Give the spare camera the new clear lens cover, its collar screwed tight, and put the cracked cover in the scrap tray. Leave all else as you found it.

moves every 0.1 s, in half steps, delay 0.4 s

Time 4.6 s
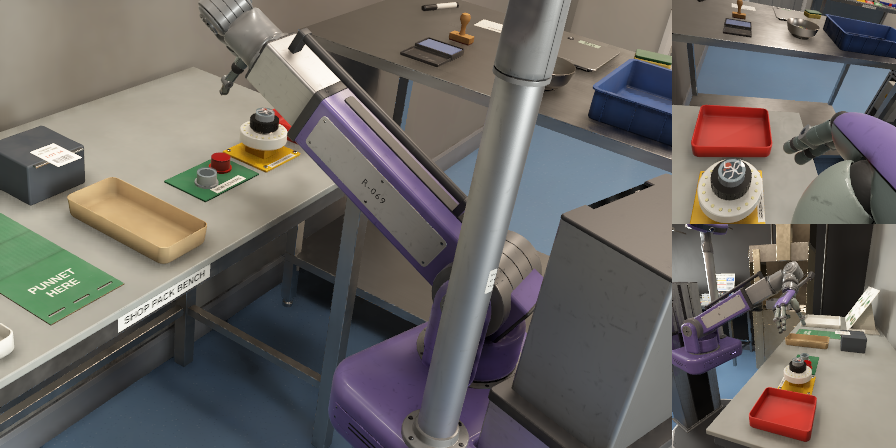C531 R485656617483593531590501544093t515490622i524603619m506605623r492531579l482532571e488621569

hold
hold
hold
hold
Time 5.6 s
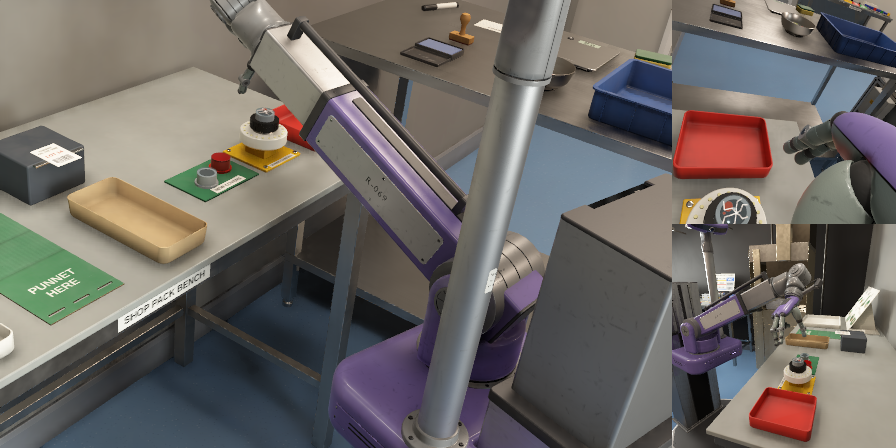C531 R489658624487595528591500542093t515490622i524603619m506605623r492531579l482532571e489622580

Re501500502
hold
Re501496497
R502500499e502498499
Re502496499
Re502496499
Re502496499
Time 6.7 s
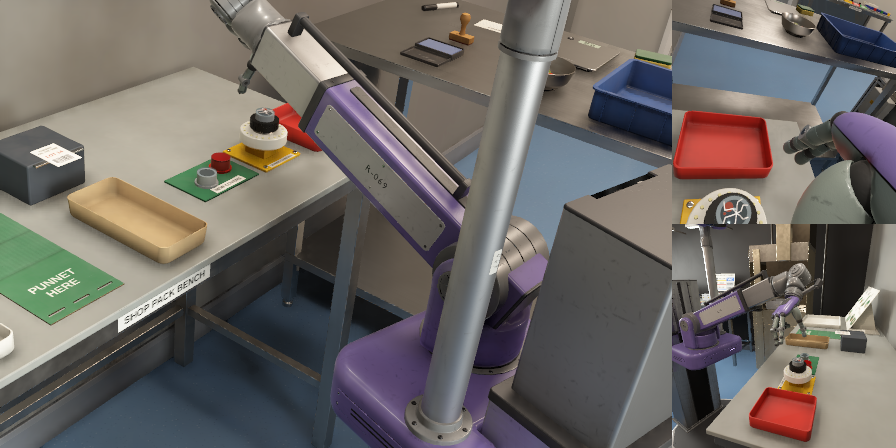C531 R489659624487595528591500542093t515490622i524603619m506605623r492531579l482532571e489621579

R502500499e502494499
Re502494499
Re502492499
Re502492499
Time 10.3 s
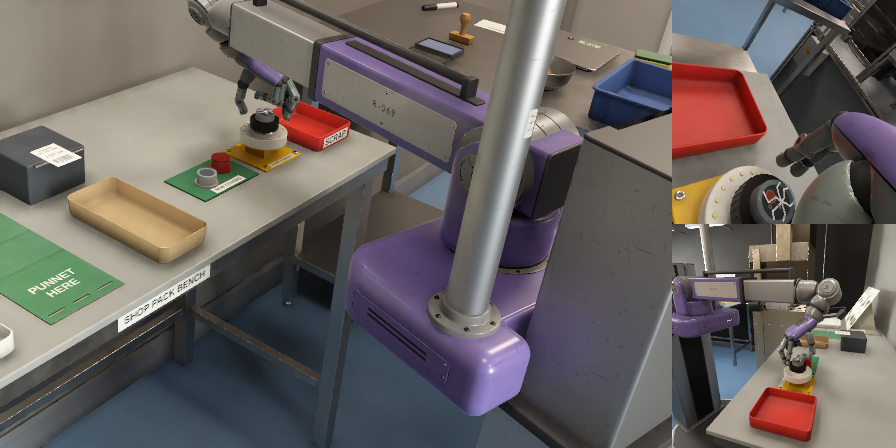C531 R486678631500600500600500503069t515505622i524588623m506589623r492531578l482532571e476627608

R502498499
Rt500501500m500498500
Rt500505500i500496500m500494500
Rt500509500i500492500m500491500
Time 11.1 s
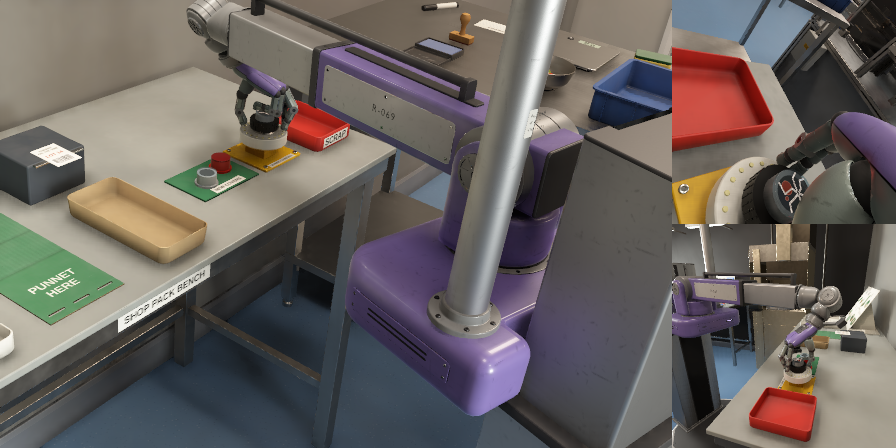C531 R486680631500600500600500503059t515511622i524585623m507584623r492531579l482532571e476629608

Rt502521495i499490499m499487496r500499496l501500497
R500498500500496500500t503538487i498482497m499479493l502499496
R500498500500494500500t504542484i498478496m499477492r500499496
R502498499501484502500t504543483i498474495m499473491r500499496l502500496
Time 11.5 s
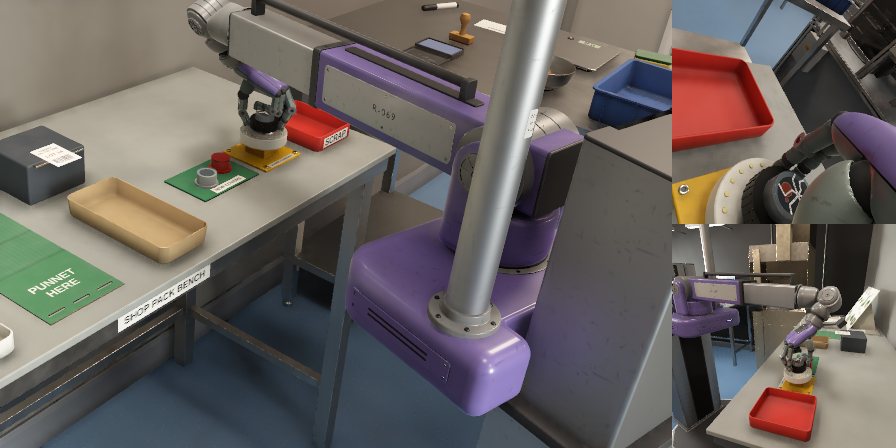C531 R486680631500600500600500504050t515513622i524578623m507579624r492531578l482532571e476629608

R502496499501450502500t504543482i498473494r500499496l502499496
R500498500500416500500r500499496l501499496
R500498500500400500500t501543482r500499496l501499496
R500498500501396502500
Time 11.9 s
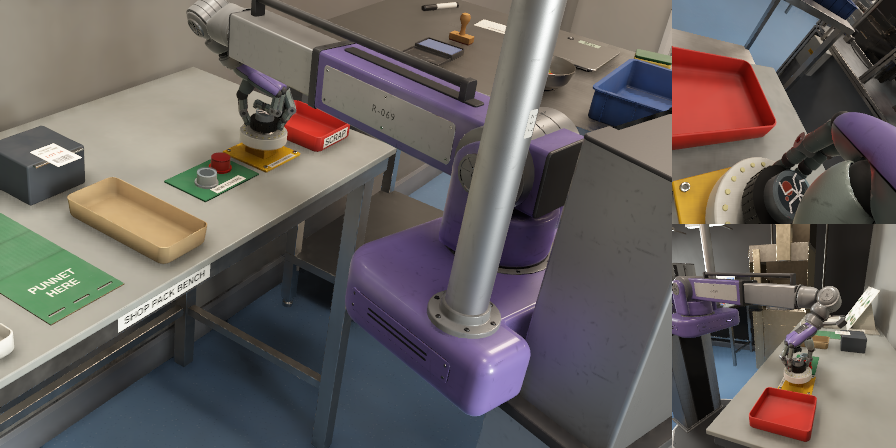C531 R486680631500600500599500510046t517517622i524578623m505577623r492530574l483531566e476629607

R500498500503396501500r500499496l501500497
R502498499503396501500r500499496l500500498
R501498497501396502500
R501498497501396502500r500500496l500501499
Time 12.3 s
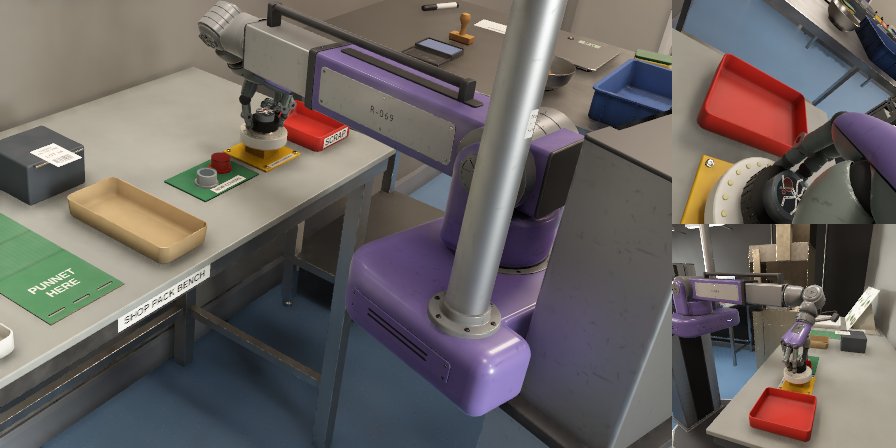C531 R486680632500600499563501577046t515516622i524577623m505576623r492529570l484530561e487628592

R501498497503398501500
R503498497501398502500
R504498499501398502500
R504498499501398502500m501474490r500501497l500500499
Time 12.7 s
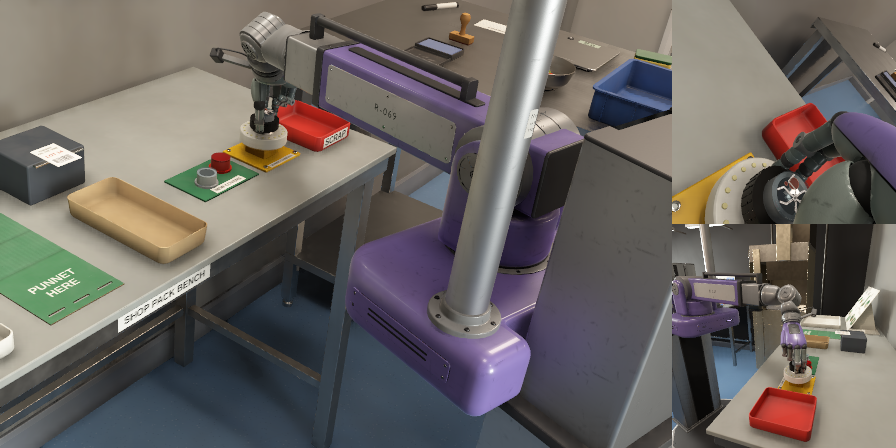C531 R486680632501600499501501600046t515516622i525577623m505576623r492528567l483530558e505628585

R504498499499396503500
R502498499499396503500
R502498499499398503500
R502498499499398503500
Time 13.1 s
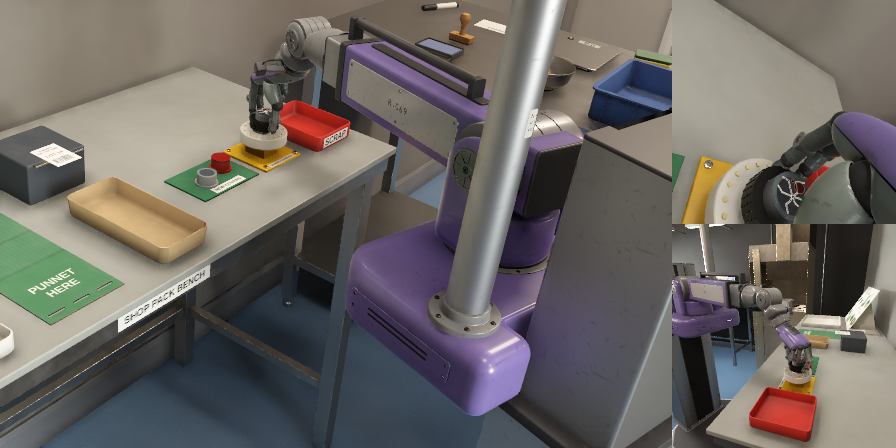C531 R486679631502600500432501573046t514516622i525577623m505577623r492528565l483531557e520628592

R502498499496396501500
R502498499496398501500
R502498499498398501500
R503498501498396501500
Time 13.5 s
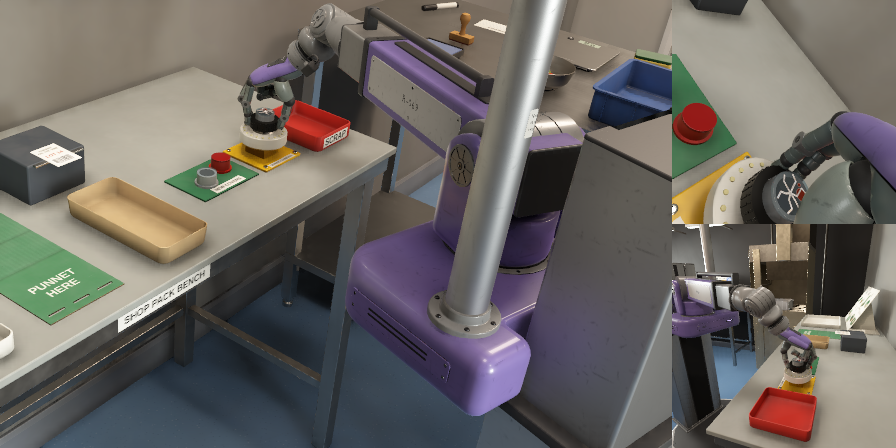C531 R486679631500600501400500495046t514516622i526577623m506577623r492529564l483531556e524628610

R503498501497398499500
R503498501497406499500
R503498501497440499500
Rt506544481i495474494m499474491l501500501
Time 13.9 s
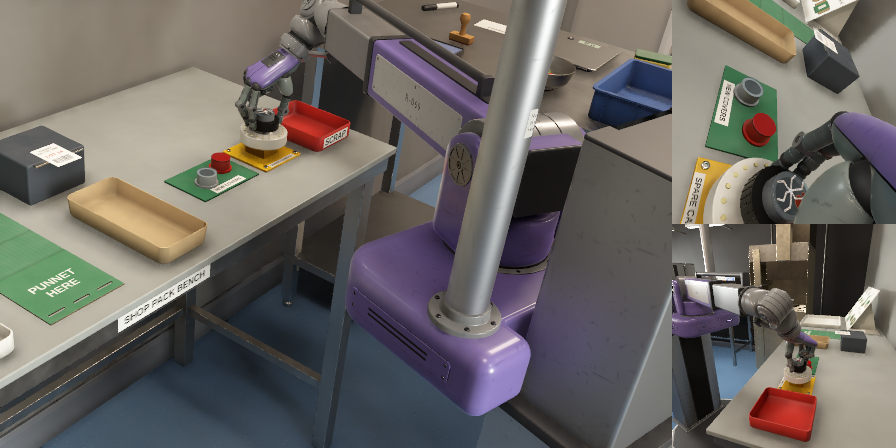C531 R486679631499600501432500427046t514516622i526577623m506577623r492529564l483531556e515628629

hold
hold
R503498501500500500500t502524494i498486498m500486496
Rt499500500i501500500m501500500r499500500l499500500
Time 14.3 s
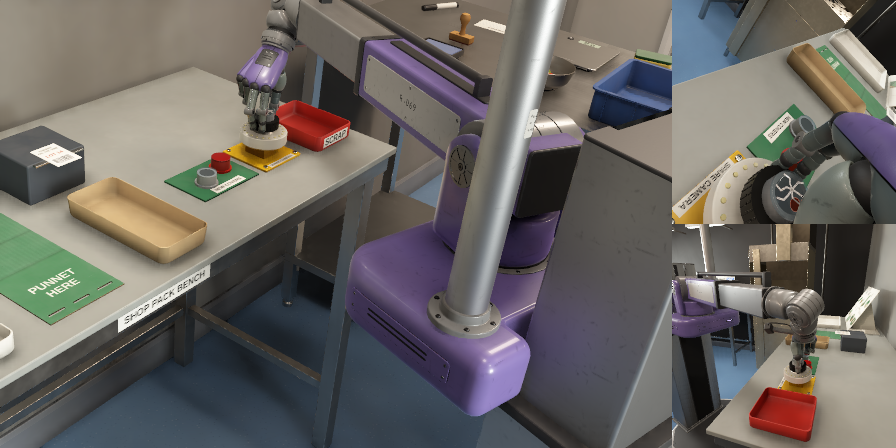C531 R486679631500600500462500408046t514516622i525577623m506577623r492529564l483531556e505628636

R503498501500502500500t499499500m501501500r499500500l499500500
Ri501500500r500500499l500500499
R502500499500502500500t499500500m500500499r501500500l501500500
R502500499500504500500t500499500i500501500
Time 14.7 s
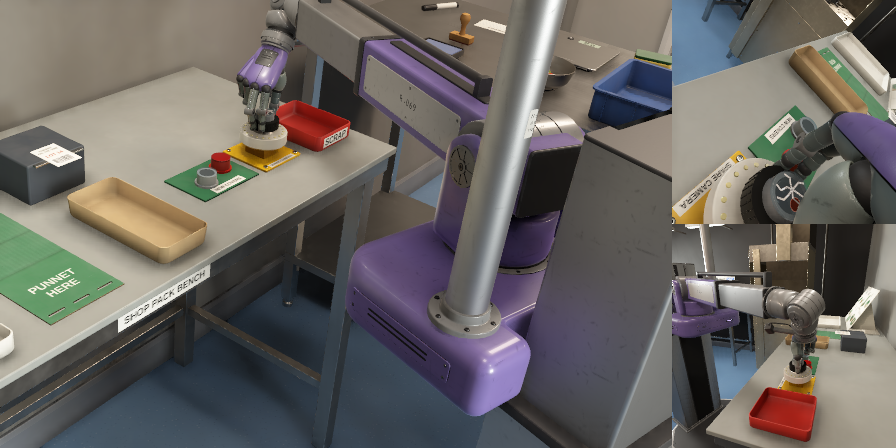C531 R486679631500600500462500408047t515516622i524578623m506578623r492529564l483531556e505628636

R502498499500508500500t500495499i500504500m500504500r500500501l500500501
R502498499500516500500t500493499i499508500m500508500r499501505l500500506
R502498499500548500500t500493500i499510500m500511500r499500505l500501510
R504498499500582500500t500495500i499508499r499499507l500500506
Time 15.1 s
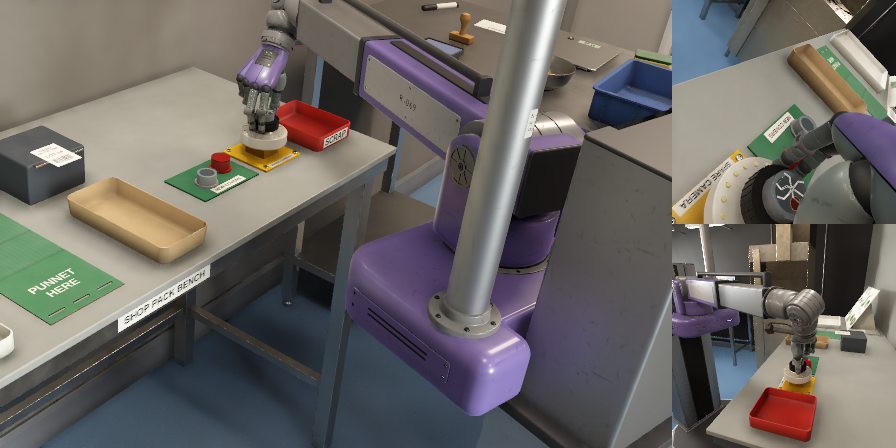C531 R486679631500600500460500408051t514514622i526580623m506580623r493529564l483531556e506628636

R503498497500598500500i499503500m500503500r499501508l500501508
R501498497501602502500i499499500
R501498497501604502500m500499500r500502505l500501506
R501498497501604502500t500501500m500499500l500501502
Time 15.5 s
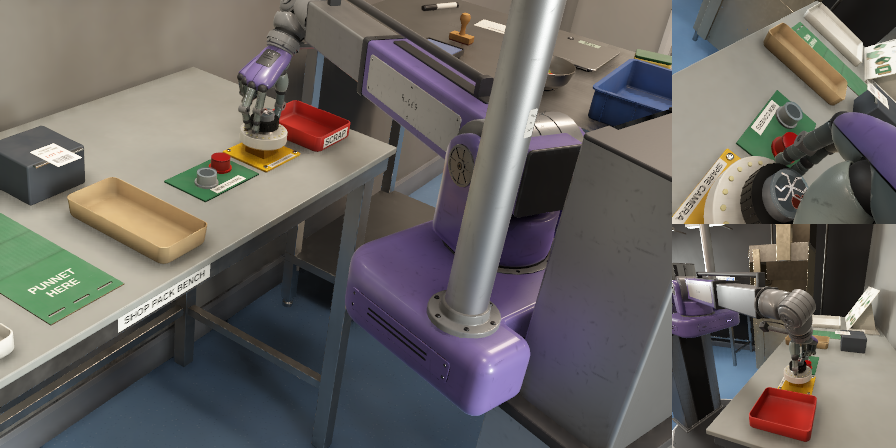C531 R486679632501600500424501435070t515506622i524591623m506590623r492529571l482531563e513628631

R501498497503602501500l500501502
R501498497503602501500l500501502
R501498497503602501500
R501498497502602499500
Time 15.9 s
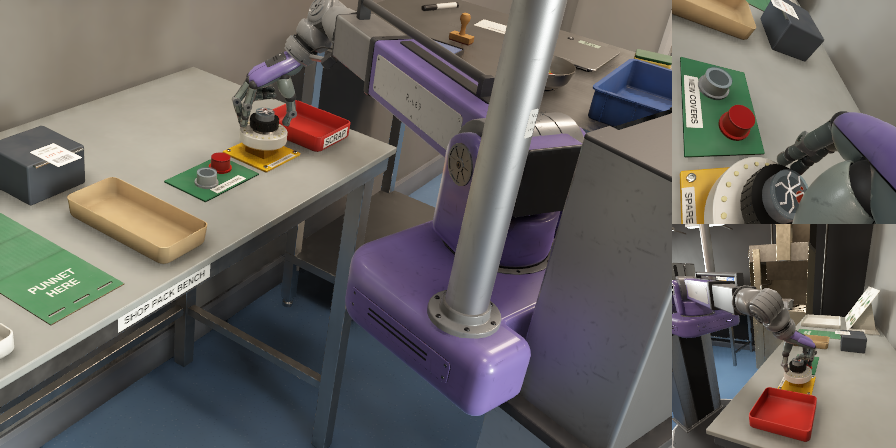C531 R486679632501600499400501497069t515506622i524589623m506590623r492531577l482532569e524628614

R501498497502602499500
R499496498502602499500
R499496498504602499500
R500498500504602499500
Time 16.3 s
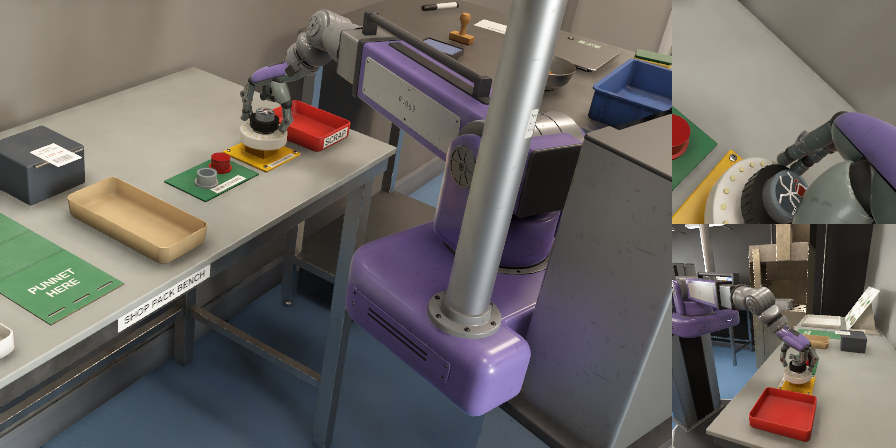C531 R486680631500600498426501567068t515507622i524589623m506589623r492531578l482532570e522628595

R500498500501602497500
R500498500501602497500
R501498502501602497500
R501498502501602497500
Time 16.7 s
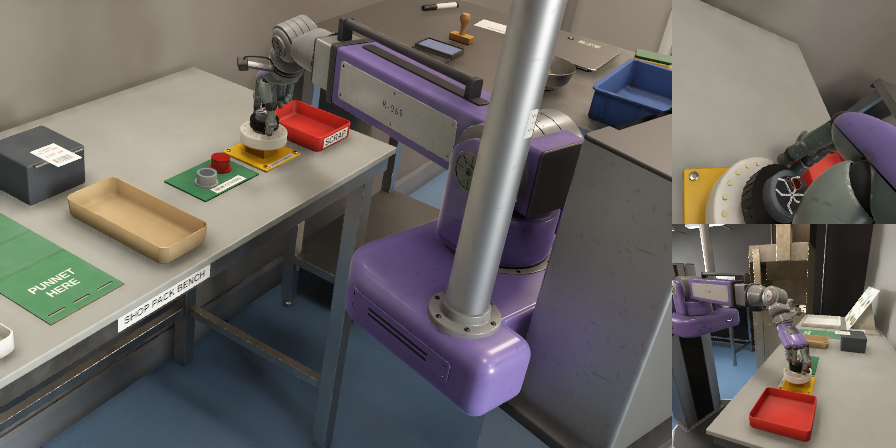C531 R486679631499600499493501600068t515507622i524589623m506589623r492531578l482532570e508628585

R500498500499602498500
R499498498499604498500
R500498500497604497500
R503498501497596497500
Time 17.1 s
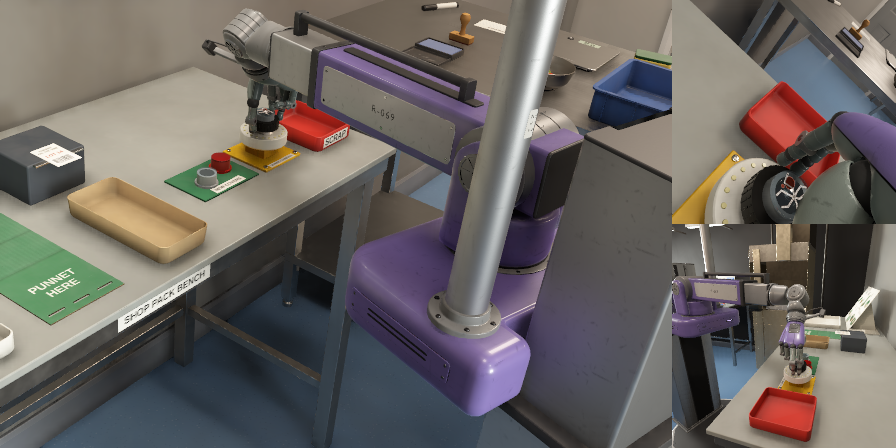C531 R486679632499600500571501571068t515507622i524589623m506589623r492531578l482532570e490628590

R502498499497560499500
R502498499
hold
hold
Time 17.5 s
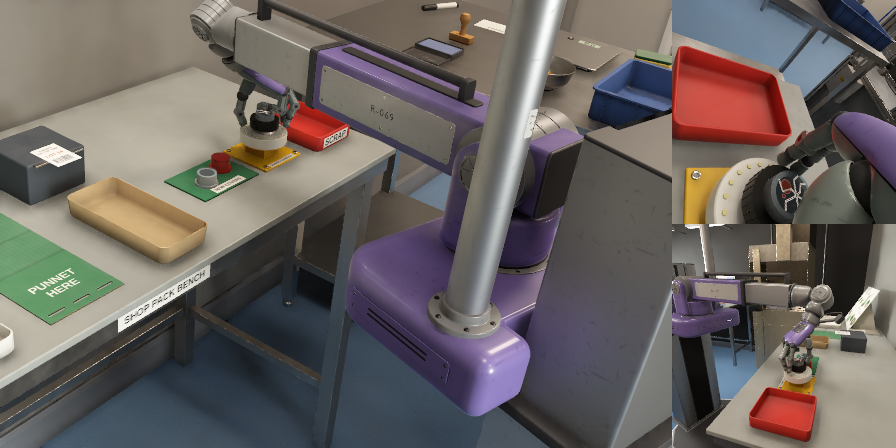C531 R486679631499600501599501513068t515507622i524589623m506589623r492531578l482532570e477628606

Rt500502500i500495500m500497500
R502496499t500506500i500492500m500493500
Rt500509500i500489500m500490500
R504498499500498500500t500510500i500489500m500489500
Rt500508500i500489500m500489500
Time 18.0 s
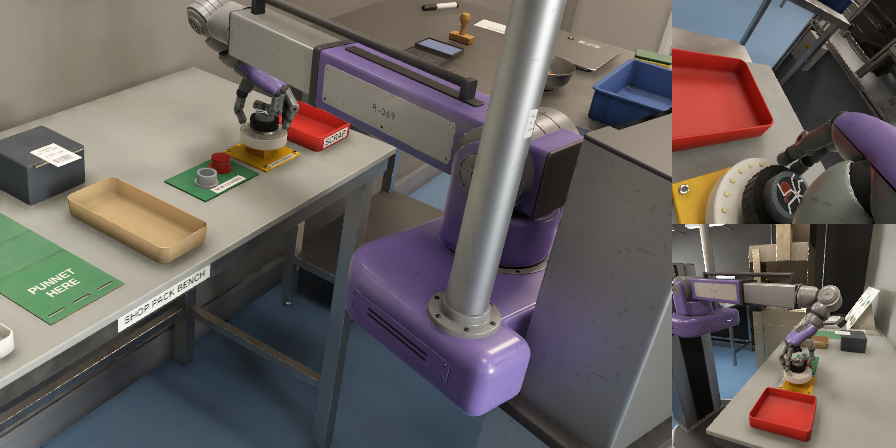C531 R486679631500600500600500503067t515507622i524588623m506589623r492531578l482532570e476628608

R502498499500498500500t500498500i500499500m500499500
R500498500500492500500t501506499i499496500m500497499r500500497l501499498
R500498500500482500500t501514498i499493500m500494498r500499496l502499496
R502498499500450500500t501517497i499490499m500491497r500499496
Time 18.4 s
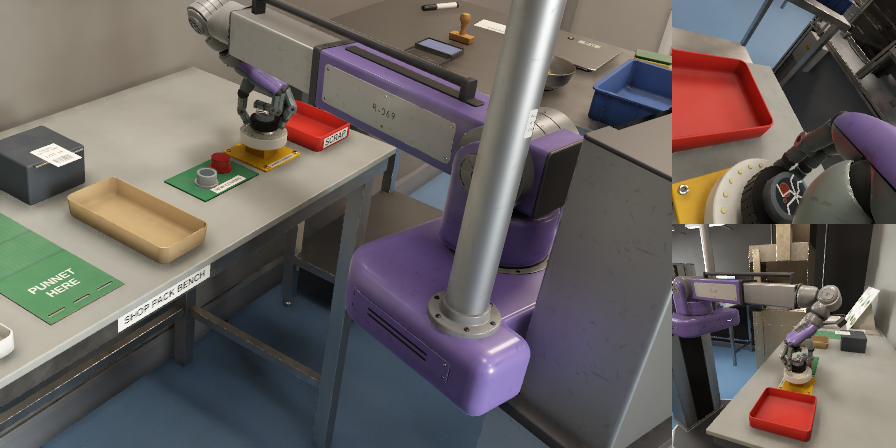C531 R486679631500600500600500504050t515514622i524578623m506578623r492531578l482532570e476628608

R502498499500416500500t501517497i499486498m500488497r500499496l502499496
R502498499503402501500t502518496r500499496l502499496
R501496497503398501500t502520496i499486499m500488498r500499496
R501496497501398502500r500499496l501499496
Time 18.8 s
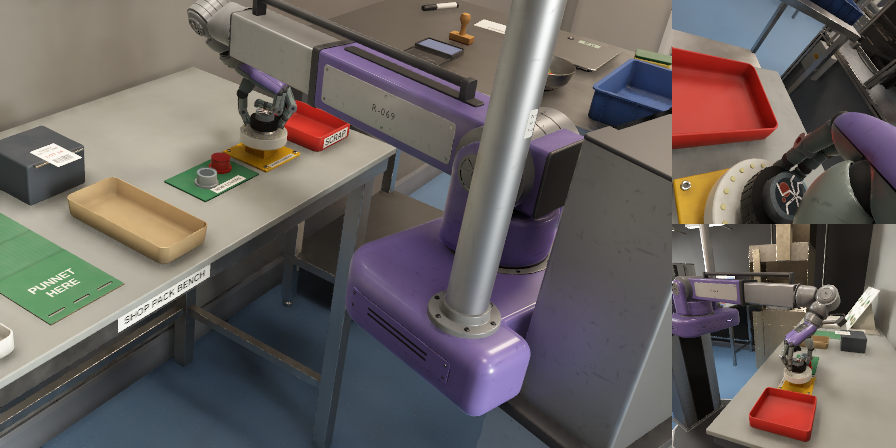C531 R486679631500600499597500523048t515515622i523578623m506578623r492530575l483531567e478628604

R502496499500400500500t501520496r500499496l501500497
R501496497503396501500
R501498497503398501500i499486498r500499496l500500498
R501496497501398502500
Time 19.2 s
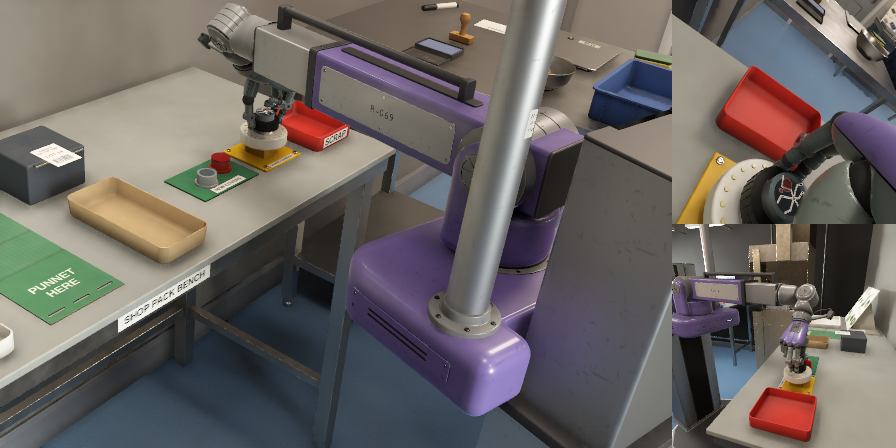C531 R486679632500600499547501588048t515515622i524577623m506577623r492529571l484530562e492628589

R501496497499398503500r500500496l500500498
R503496497499398504500
R504496499499400504500
R504496499499398503500r499500497l500501499
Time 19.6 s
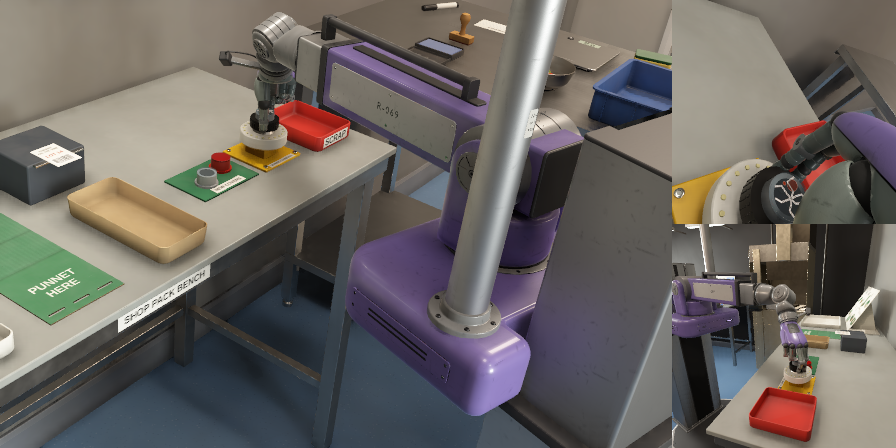C531 R486679632501600499482501598048t515515622i524577623m506577623r492528567l483530559e510628585

R504496499499398503500
R504496499499396503500
R504496499499396503500
R504496499498398501500
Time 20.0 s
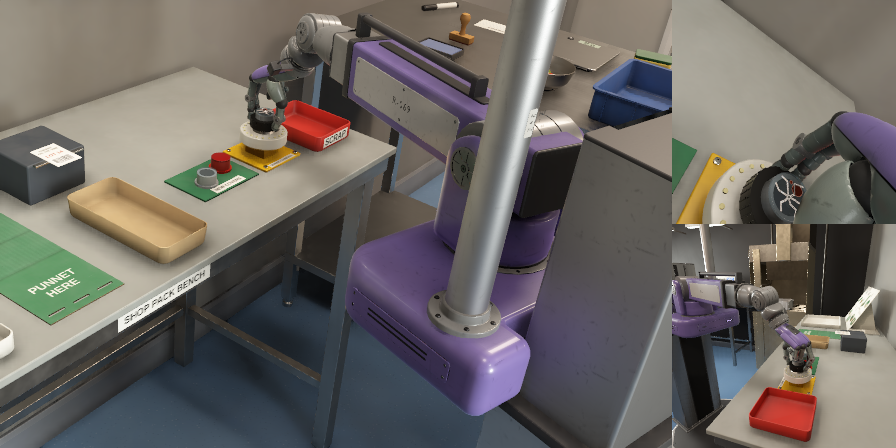C531 R486679631501600500419501559048t515515622i524577623m506577623r492528565l483530557e523627596

R504494499498398501500
R504494499496396501500
R504494501496398499500
R503494501497398499500
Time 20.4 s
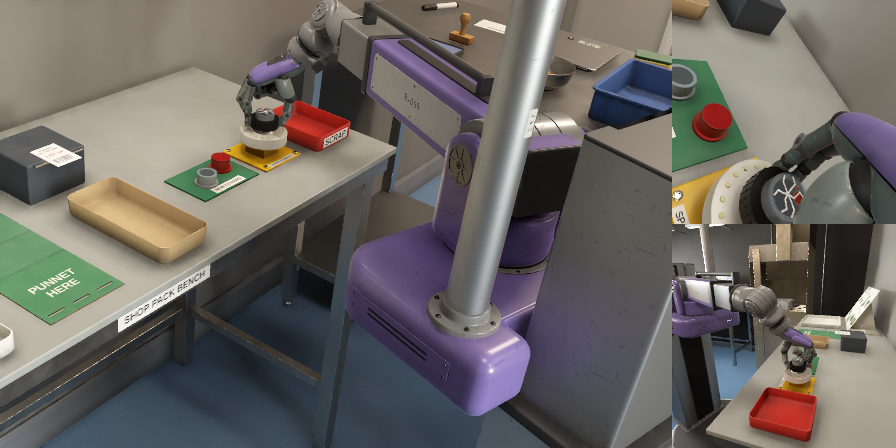C531 R486679631500600501401501486047t515515622i524577623m506577623r492528564l483531556e523627615

R503494501497404499500
R503494501497440499500
hold
R504494501
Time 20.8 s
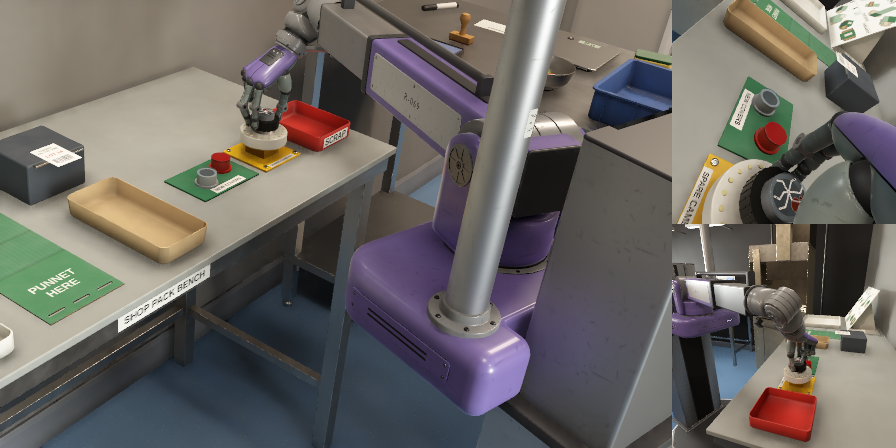C531 R486678631499600501446500416047t515515622i524577623m506577623r492528564l483531556e511627632

hold
Rt501515497i498489499m500491498
R504498501t500505500i499496500m500497500
R504500501t500499500i500501500m500501500r500501500
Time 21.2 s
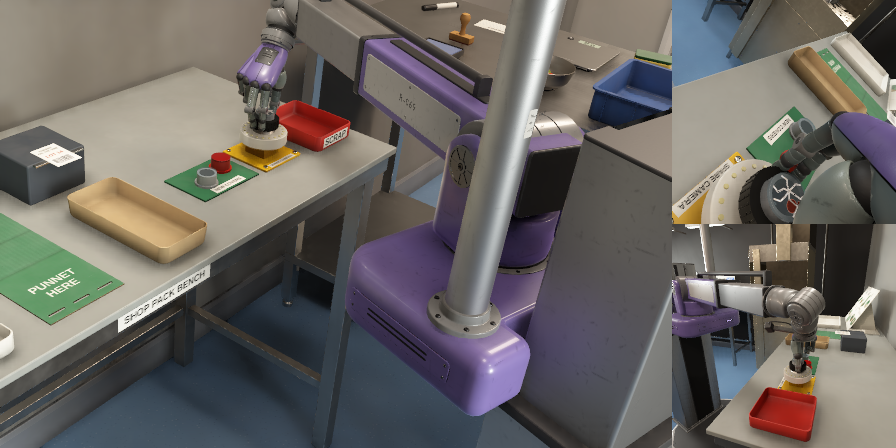C531 R486678631500600500462500408048t515515622i524577623m506577623r492528564l483531556e505628636

R503500501500504500500r500500499
Rt500499500i500501500m500501500r500499500
R502500499500508500500r500499500
R502500499500518500500t501497500i500502500m500502500
R504498499500550500500t500494500i500507499m500507499r500500503l500500504
R504498499500582500500t500491500i500510499m500510499r500501505l500500505
R501498497500600500500t500494500r499503510l500501509
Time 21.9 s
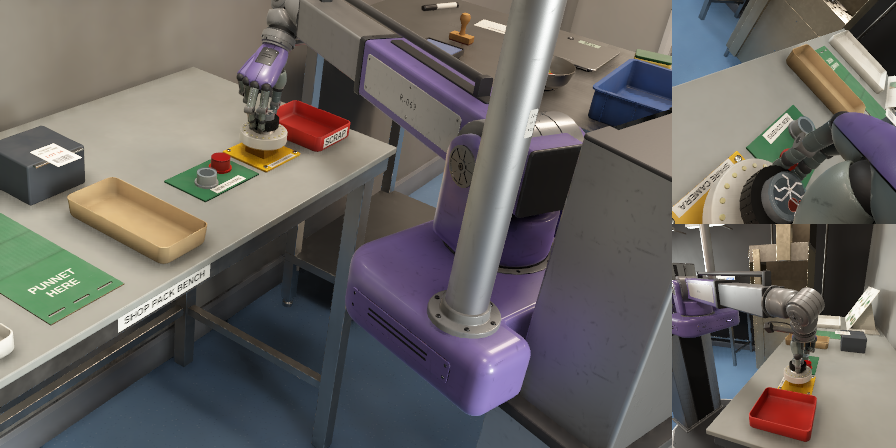C531 R486679631500600500460500408052t515513622i524580623m506580624r492528564l483531556e506628636

R502498499500604500500t500498500i499504500m500504500r499503507l500500505
R502496499501602502500r500502505l500500506
R501496497501602502500i500499500r500501503l500500505
R501498497503604501500i500499500m500499500r500501503l500501506
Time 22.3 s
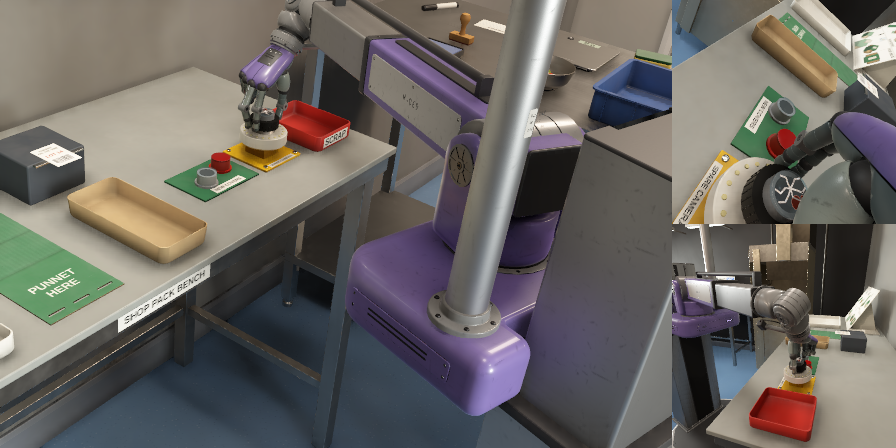C531 R486679632501600500424500435067t515506622i524588623m506587623r492528569l483531560e517628628

R501498497503602501500l500502504
R501498497503602501500r500500501l500501502
R501498497502602499500l500501501
R501498497502604499500
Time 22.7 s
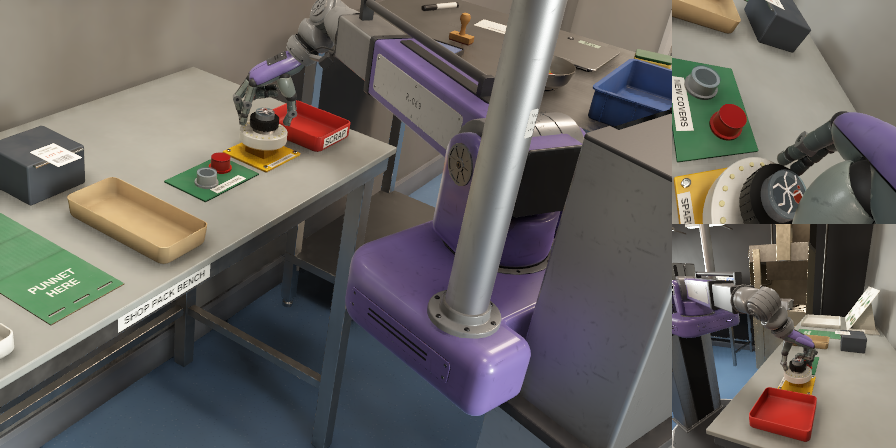C531 R486679632501600499401501516069t515505622i524589623m506590623r491531577l482531568e525628609

R499498498502604499500
R499498498504602499500
R499496498504602499500
R500498500502602499500
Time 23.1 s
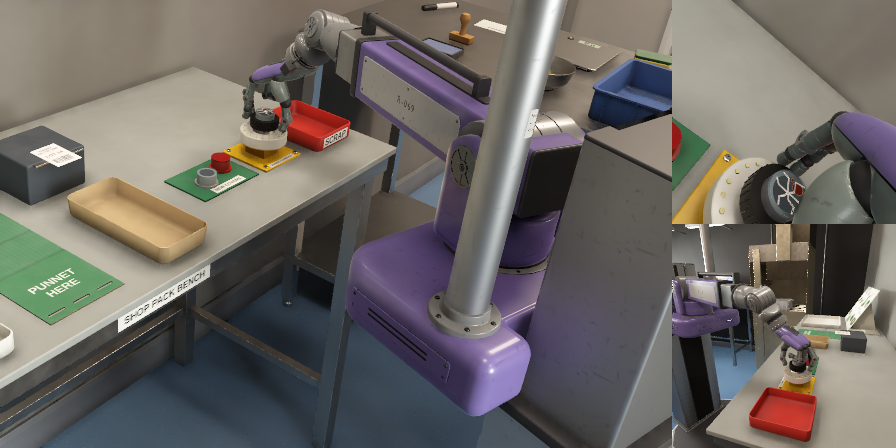C531 R487679631500600498440502580069t515506622i524589623m506589623r491531578l482532570e520628591

R500498500501602497500
R500498500501604497500
R500498500499604498500
R501498502499604498500
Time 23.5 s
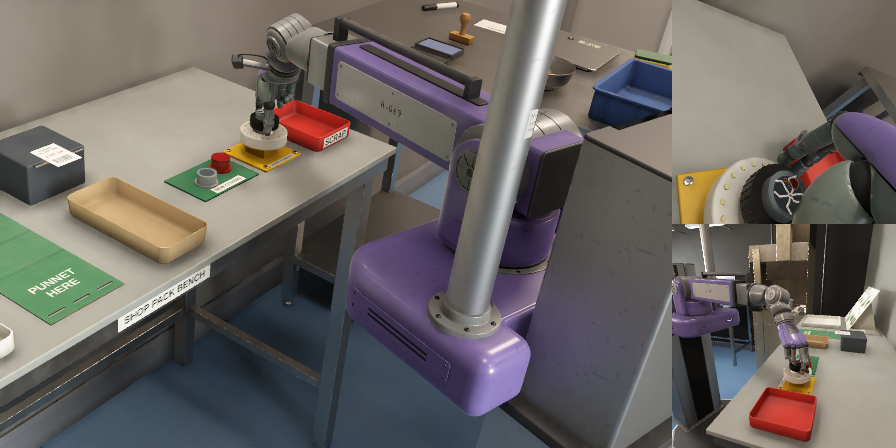C531 R486679631499600499512501599069t515506622i524589623m506589623r491531578l482532570e504628585

R500498500499604496500
R500498500497604497500
R502498499497596499500
R502496499499558498500
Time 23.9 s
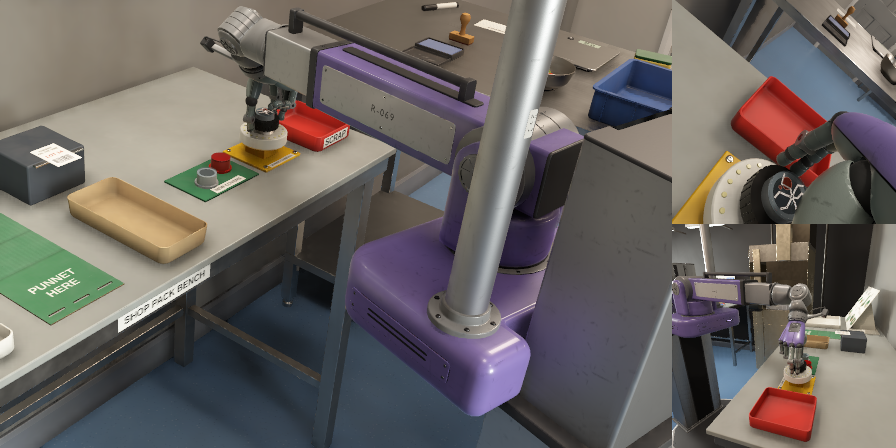C531 R486679631498600500577501563069t515506622i524589623m506589623r491531578l482532570e486628593

R502496499499522498500
R502498499497504499500
hold
Rt500502500i500496500m500498500
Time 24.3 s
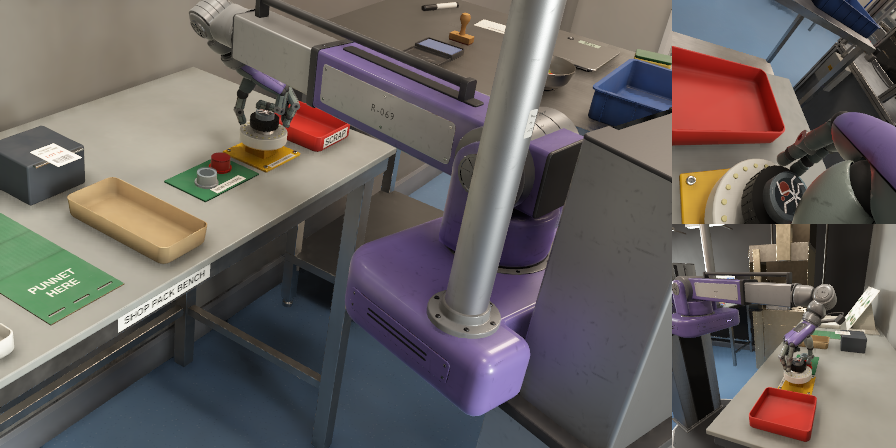C531 R486679631499600501600501507069t515506622i524589623m506589623r491531578l482532570e476628607

Rt500505500i500493500m500495500
Rt500509500i500490500m500492500
Rt500511500i500489500m500490500
R502498499500498500500i500489500m500489500
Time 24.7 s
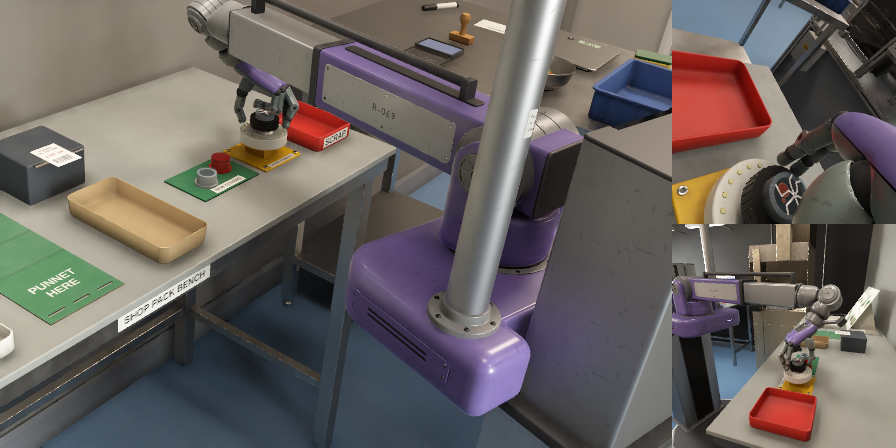C531 R486679631500600500600500503068t515506622i524588623m506589623r491531578l482532570e476628608

Rt500504500i500499500m500489500
R502498499500496500500t500501499i499497500m500498499r500500498
R502498499501492502500t500510498i499493500m500496498r500499496l501499497
R502498499501482502500t501517496i499489499m500493497l502499496
